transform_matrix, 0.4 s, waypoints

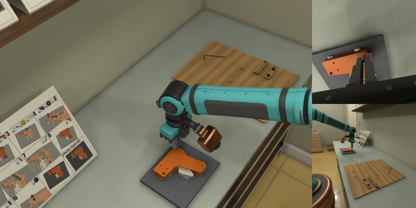R 551 298 73, 0 0 -100, 30 -96 0, 5. Camera -65 717 1060, 60 -34 -73, -53 -85 -4
matrix: 0.955 0.296 0.001 0.551 0.296 -0.955 0.002 0.298 0.002 -0.002 -1.000 0.073; gripper: 0.005

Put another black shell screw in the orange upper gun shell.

matrix: 0.955 0.296 0.001 0.551 0.296 -0.955 0.001 0.295 0.002 -0.001 -1.000 0.073; gripper: 0.000
